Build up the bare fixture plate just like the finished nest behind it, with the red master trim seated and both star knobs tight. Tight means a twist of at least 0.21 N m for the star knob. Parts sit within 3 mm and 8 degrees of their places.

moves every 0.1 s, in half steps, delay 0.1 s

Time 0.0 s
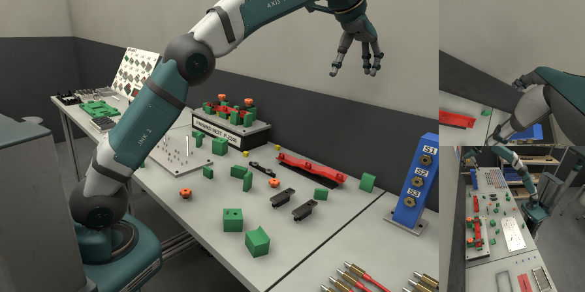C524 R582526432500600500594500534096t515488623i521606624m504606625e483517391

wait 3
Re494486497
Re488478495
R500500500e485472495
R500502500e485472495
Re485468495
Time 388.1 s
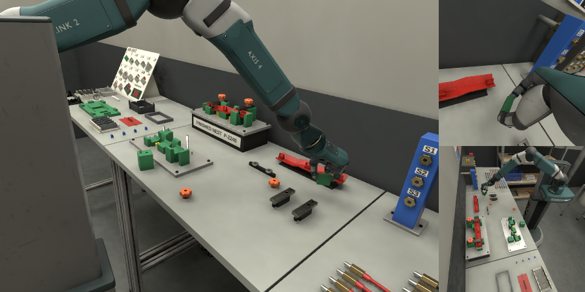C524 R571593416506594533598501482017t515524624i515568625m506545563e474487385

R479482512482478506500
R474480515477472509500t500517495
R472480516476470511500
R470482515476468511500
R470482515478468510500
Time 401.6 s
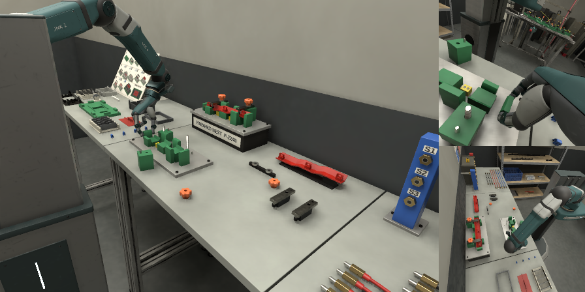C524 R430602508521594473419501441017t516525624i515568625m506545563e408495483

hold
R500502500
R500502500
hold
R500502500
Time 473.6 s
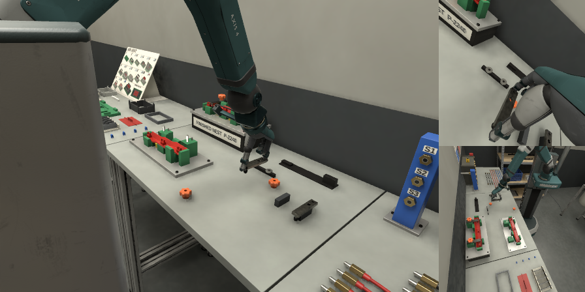C524 R521589431488599504575507566057t515497625i515595627m506545563e474466365

R426488575502496511500
R421490575502496511500
R418490575502496511500
R417488573502496511500
R418488575500498512500
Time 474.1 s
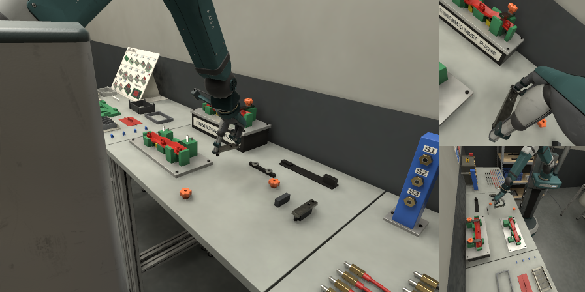C524 R502586450478597504571513569057t515497625i515595627m506545563e466467373

R422488577500498512500
R427490577500498512500
R426490572499500510500
R425488571499500510500
R423488570499500510500
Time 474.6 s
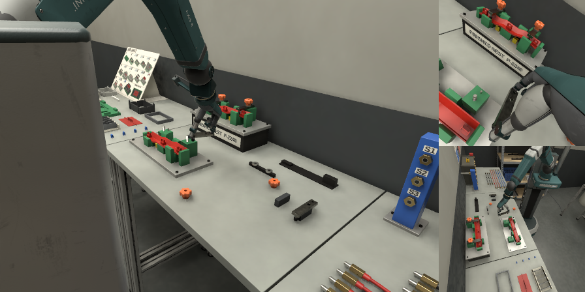C524 R483583468469595502569521570057t515497625i515595627m506545563e458472381

R422488573499500510500
R422488573499500510500
R423488574499502510500
R425488573499502510500
R426488572498502508500
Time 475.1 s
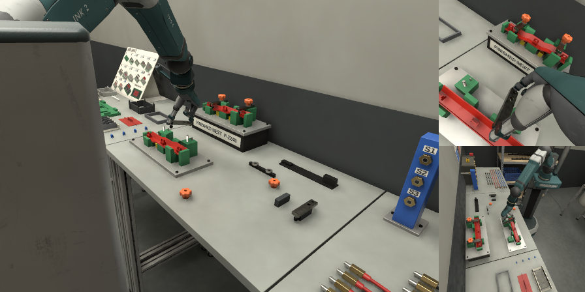C524 R463581487461592501567528568057t515497625i515595627m506545563e450481389

R429488569498502508500
R436490562498504508500
R446490554499504505500
R459492542499502505500
R469494527499502503500
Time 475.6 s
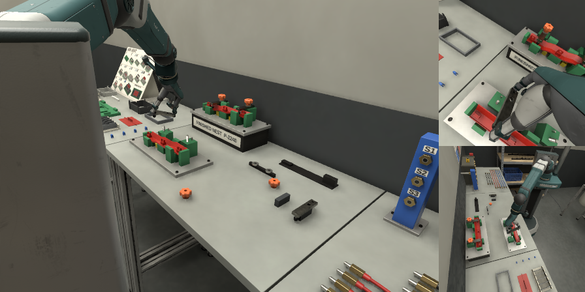C524 R448578501455590499567534566057t515497626i515595627m506545563e444495396

R482496513
hold
hold
hold
R503500498 B501500500
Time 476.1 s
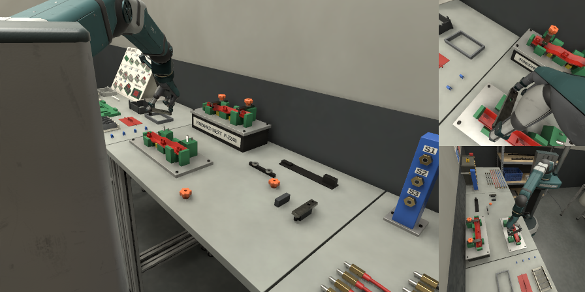C524 R446578503455589499567534566057t515497626i515595627m506545563e443497397

R508500493 B504500502
R511498487500502500500 B507500504
R512498481 B510500506
R518498478 B512500506
R521500476499502498500 B513500506
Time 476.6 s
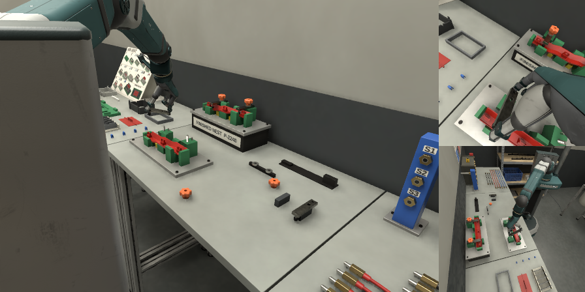C524 R444577503455589499567534566057t515497626i515595627m506545563e441492399

R522500478 B513500506
R520500482 B511500506
R516498488 B507500504
R515498494500502500500
R514498496
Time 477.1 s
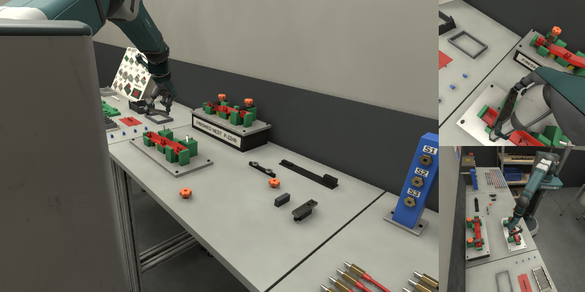C524 R444578504456590499567534566057t515497626i515595627m506545563e440488401

R512498497500502500500
hold
hold
hold
R513498479
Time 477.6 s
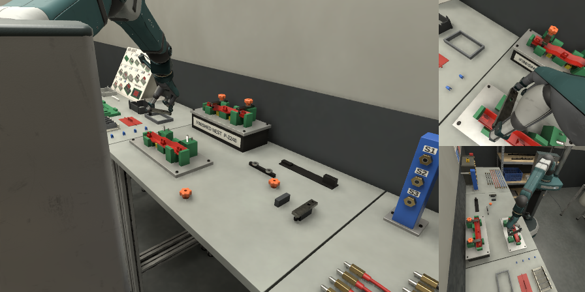C524 R445578503456590499568534566057t515497626i515595627m506545563e440488401

R529498458501500497500
R549496437502500496500
R560498424503500494500t501506501
R565498416503500494500
R563496413503502494500
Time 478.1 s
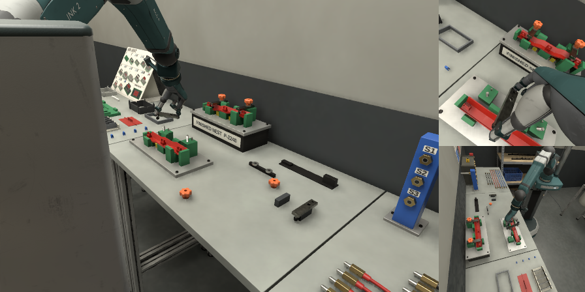C524 R459577486460592502569529566057t515498626i515595627m506545563e445474392

R562496416501502495500
R562500416500502493500
R565500416500502493500
R566498414500504493500
R564498415500506493500
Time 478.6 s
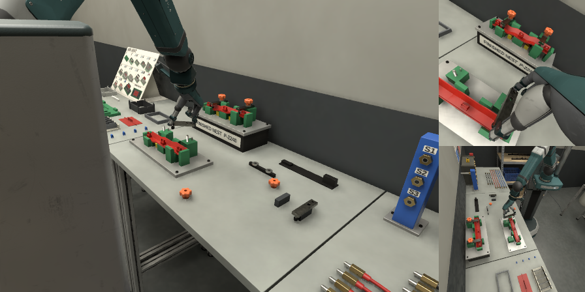C524 R474577466465594505572524565057t515498626i515595627m506545563e451463381

R565500416500506493500
R564500419500506493500
R564500419500506493500
R563502417500508493500
R565502416499508491500
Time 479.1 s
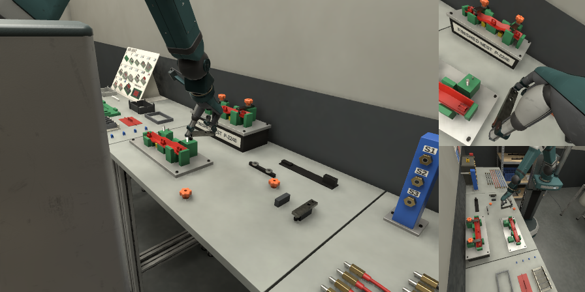C524 R490577446471595508578518561057t515498626i515595627m506545563e456456370

R565502416499508491500
R568500417498508492500
R567500415498510492500
R567500413498512492500
R567502408498512492500
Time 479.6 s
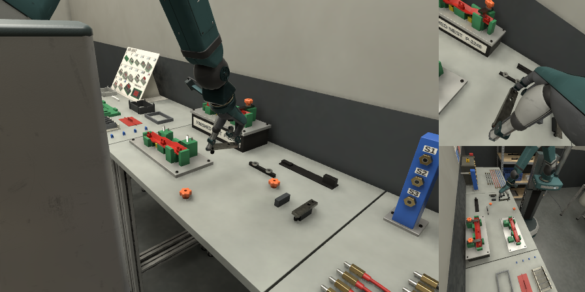C524 R506578425479597510583513554057t515498626i515595627m506545563e461453361

R569502407497512490500
R567500408497512490500
R566498411497512490500t499505501
R566498411495512491500
R568498410495514491500
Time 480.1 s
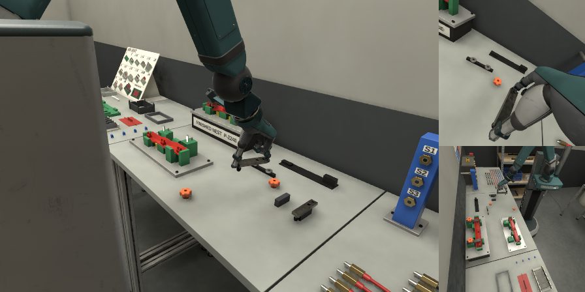C524 R523578403488599509589507544057t515498626i515595627m506545563e467451352

R566498411495514491500
R565498412495512491500
R564500410493512492500
R565502409493512492500
R565502412493512492500
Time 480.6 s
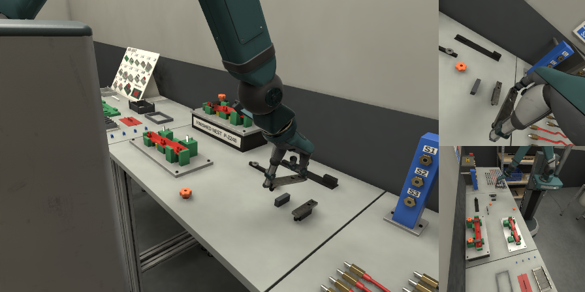C524 R539578381495600506594503534057t514498626i515595627m506545563e472452344

R562500416495512491500
R559498422493510492500
R551500432494508494500
R539500448495506496500
R526498462496504498500
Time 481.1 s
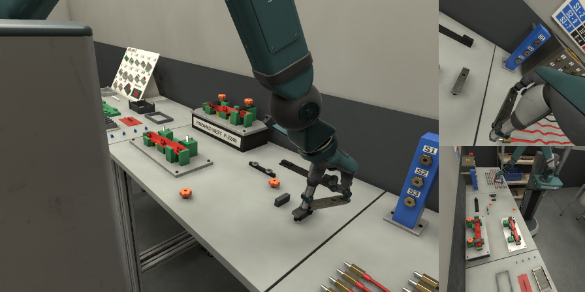C524 R553578364501600502597499526057t514498626i515595627m506545563e478453338

R513498479
R504498491499502498500
hold
hold
hold
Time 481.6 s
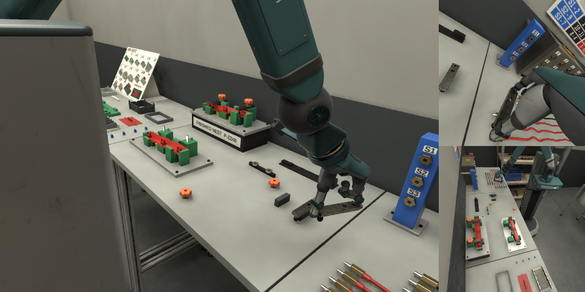C524 R555578361502600501597498525057t514498626i515595627m506545563e478454337

B504500502
B512500506
B521500511
B530500515
B538501520
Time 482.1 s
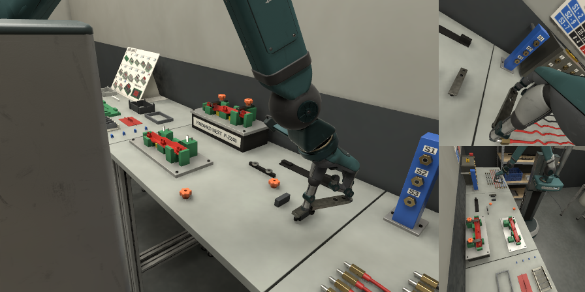C524 R550578371501600502596498527057t514498626i515595627m506545563e474454344

R500500500 B546501524
B553501526
B559501527
B564502532
R498498501500500500500 B569502535
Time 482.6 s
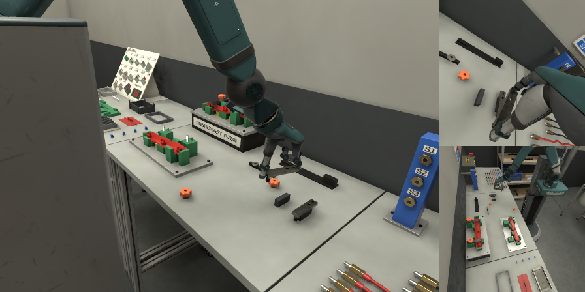C524 R530578405501600502593498536057t514498626i515595627m506545563e457454372

B572502535
B574502535
B575503537
Rt501506501 B575503537
B574503535
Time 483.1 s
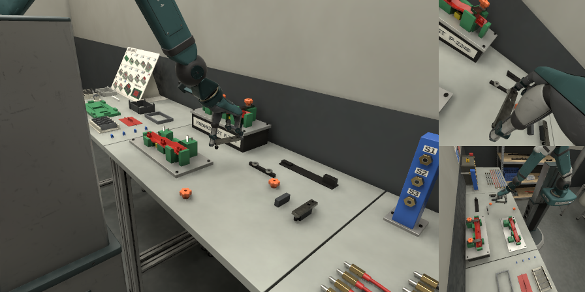C524 R498578449501600502588498548057t515498626i515595627m506545563e430454406

B572502533
B568502532
B564502531
B559502529
B553502525
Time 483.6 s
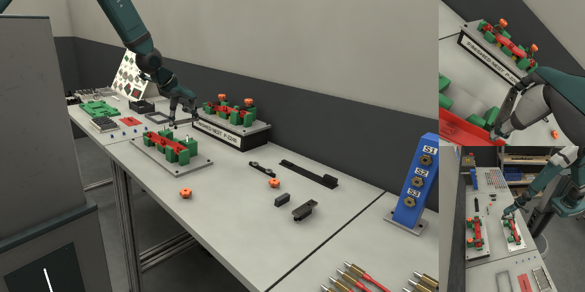C524 R464578485501600502582498558057t515498626i515595627m506545563e402454434

B545501521
B537501517
R503500498 B529501513
B521501510
B512501505
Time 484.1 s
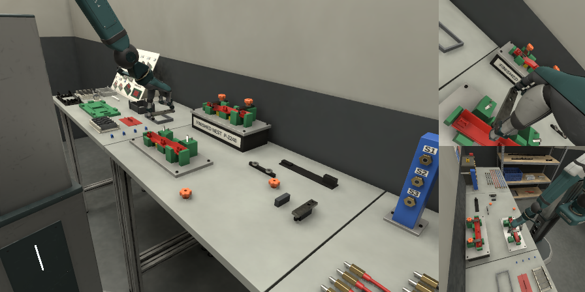C524 R445578502501600502578498563057t515498626i515595627m506545563e386454448

hold
hold
hold
hold
R498512501 B500500500
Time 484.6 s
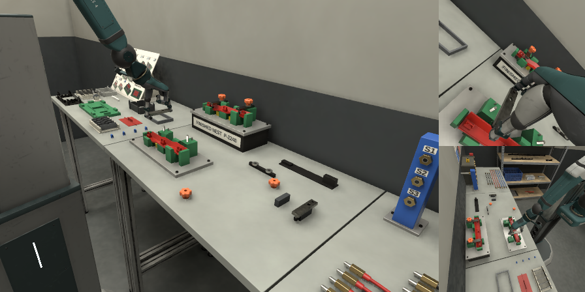C524 R444578503501600502578498563057t515498626i515595627m506545563e385454448

R499526498
R499538498
R500540500
R500534500
R500524500
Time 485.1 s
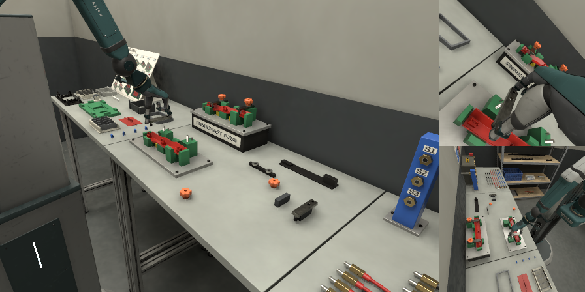C524 R444587503501600502578498563056t515498626i515595627m506545563e389458452

R500514500
R499512498
R499510498
R500508500t499505501
R501508502
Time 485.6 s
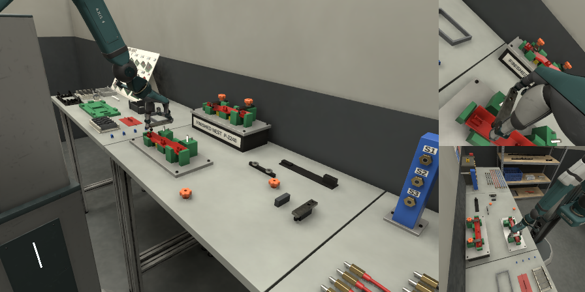C524 R444590503501600502578498563057t515498626i515595627m506545563e391460454

R501508502
hold
hold
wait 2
R500500500
R502502499
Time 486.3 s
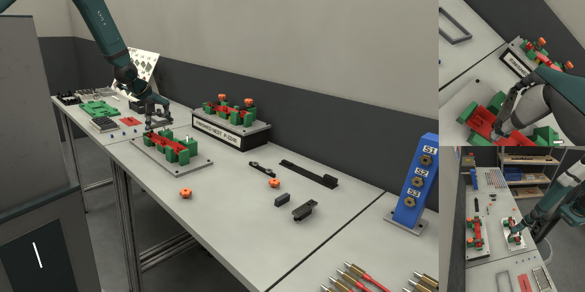C524 R444591503501600502578498563057t514498626i515595627m506545563e392461454

hold
R502502499
R500504500
R500506500
R500506500
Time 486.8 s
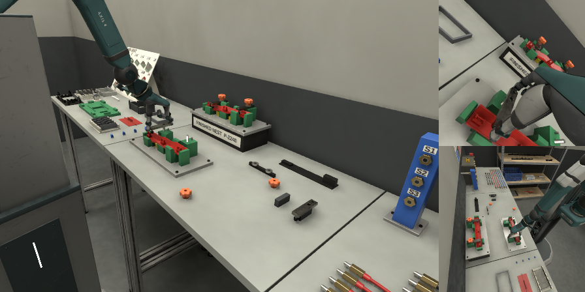C524 R444592503501600502578498563057t514498626i515595627m506545563e392462455

R500506500
R500506500
R502508499
R502508499
R502508499
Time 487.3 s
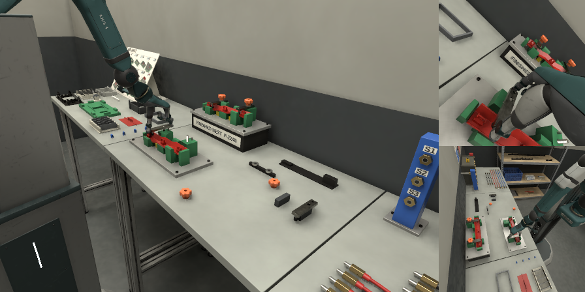C524 R445594503501600502578498563057t514498626i515595627m506545563e393463455

R500506500
R500506500
R501506502
R501506502
R498506501t501506501
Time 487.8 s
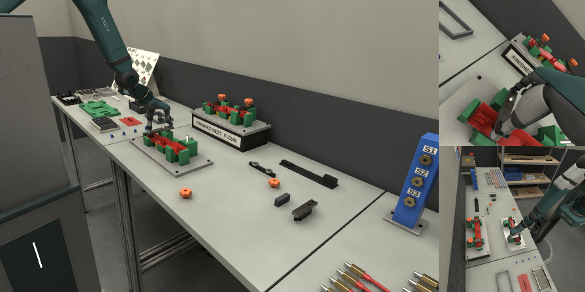C524 R445596503501600502578498563057t514497626i515595627m506545563e394465456

hold
R497504499
hold
R500502500
hold
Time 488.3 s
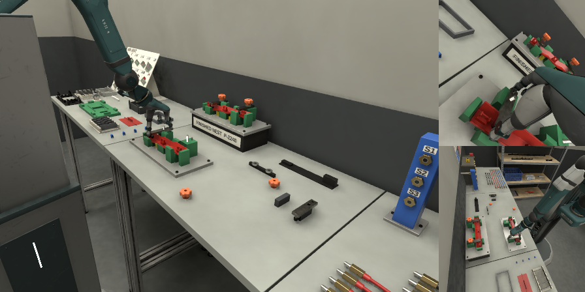C524 R444597503501600502578498563057t515498626i515595627m506545563e395465457

hold
hold
Rt500503500i500497500
Rt499500500i500499500
Rt500498500i500502500
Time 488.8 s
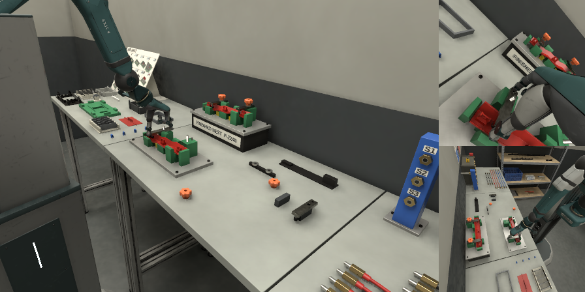C524 R445597503501600502578498563057t515497625i515595626m506545563e395465457

Rt500497500i500503500
hold
Ri500502500m500500501
Rt500497499i500504499m500499505
Rt500496499i500505499m500498507
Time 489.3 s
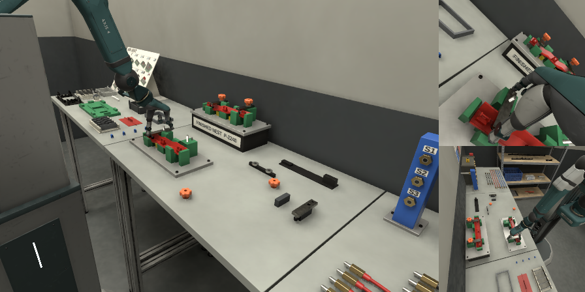C524 R445597503501600502578498563062t515494625i515599626m506544564e395465457

Ri500504499m500498508
Rt500497499m500500506
Ri500502499m500501504
hold
Rm500500502
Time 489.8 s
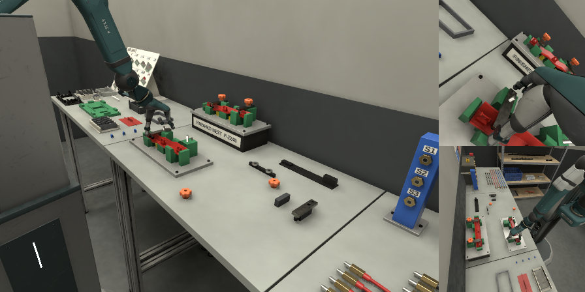C524 R445597503501600502578498563066t515490624i515600625m506543573e395465457

Rm500500501
hold
R499498498
R499494498
R501482497
R502464499
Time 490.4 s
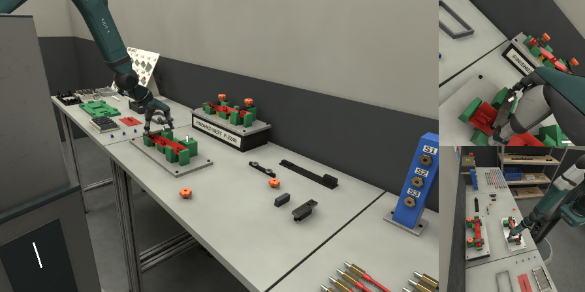C524 R445595503501600502578498563066t515490623i515599626m506543574e394464456

R493444508500498500500
R482428524500492500500
R460434544498486501500
R442460563498480501500
R431482577498478501500
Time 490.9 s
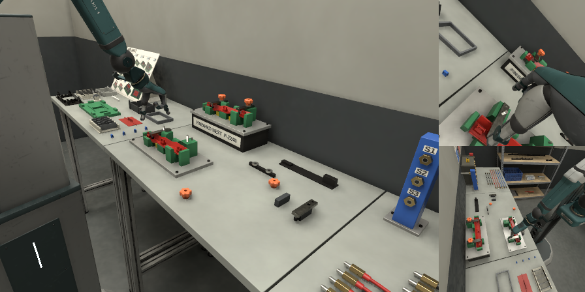C524 R438581510501600501572499569066t515490623i515599626m506543574e384456453

R428490583500476500500
R426490584500476500500
R427494581500478500500
R426496580499478503500
R426496580498478501500
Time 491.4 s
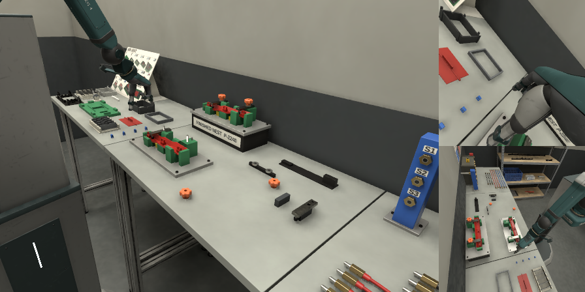C524 R420579530500600500557500582066t515490623i515599626m506543574e376456461

R424492581500478500500
R422492582501480502500
R427494577501482502500
R434496570500482500500
R447498556500486500500
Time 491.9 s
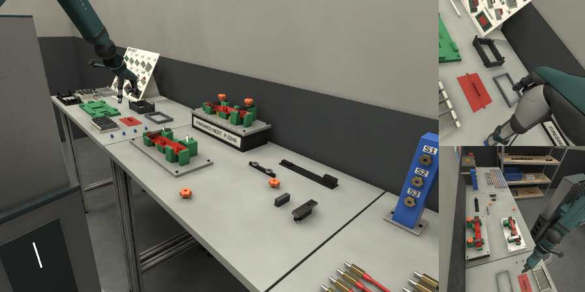C524 R402578549500600499541500591066t515490623i515599626m506543574e370459468

R462498538500490500500
R478498522
R488498511
hold
hold
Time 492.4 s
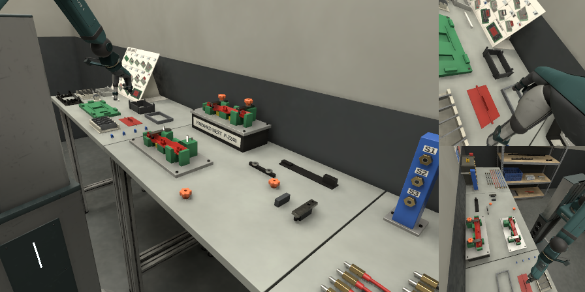C524 R397577555500600500537500593066t515490623i515599626m506543574e368461471

hold
B498500499
B494500497
B486500493
B478500489
B470500486
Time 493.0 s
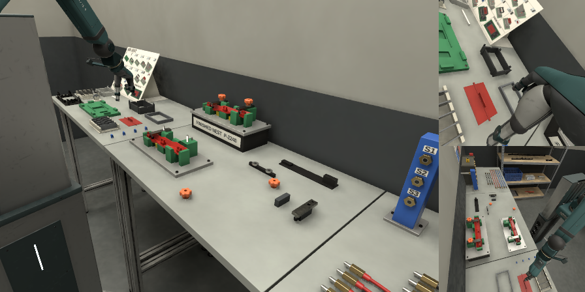C524 R403578551500600499538500592066t515490623i515599626m506543574e373461467

B463501483
B456501479
R503500498 B450501477
B445501475
B439502471
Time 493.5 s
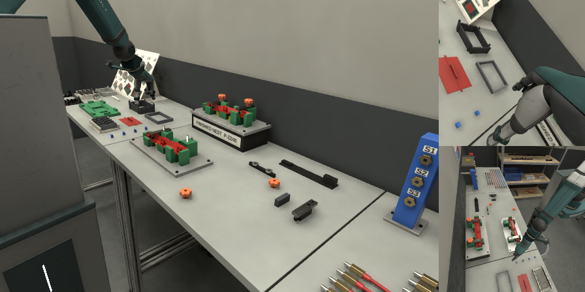C524 R432578532500600499545500589066t515490623i515599626m506543574e395461451

B435502468
B431502468
B428502467
B426502465
B424503463
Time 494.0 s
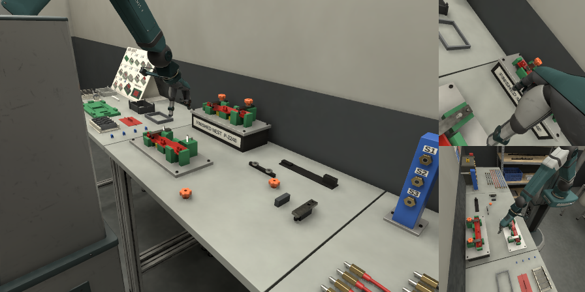C524 R472578499500600500556500583066t515490623i515599626m506543574e426461423

B423503463
B423503464
B425502466
B427502466
B429502466
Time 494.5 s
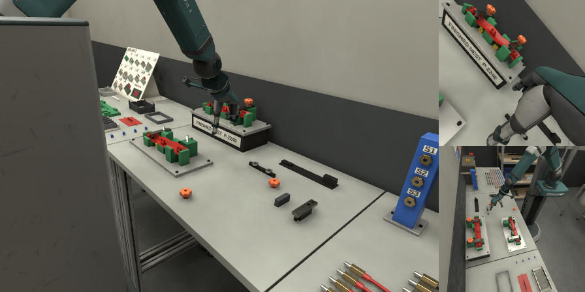C524 R512578457500600500566500575066t515490623i515599626m506543574e456461388

B432502467
B437502470
B442502472
B447502475
B453501479
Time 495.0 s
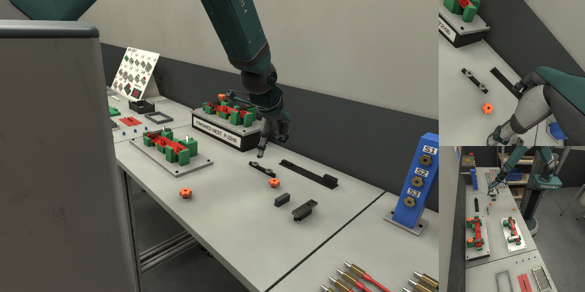C524 R541578419500600500574500568066t515490623i515599626m506543574e477461356

B459501482
R498500501 B467501485
B474501487
B481501492
B489500495
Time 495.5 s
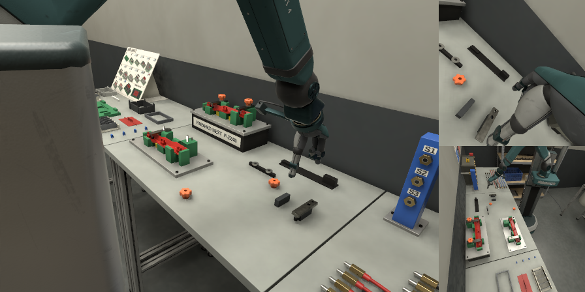C524 R553578399500600500577500564066t515490623i515599626m506543574e487461339

hold
hold
hold
hold
R501512497 B500500500
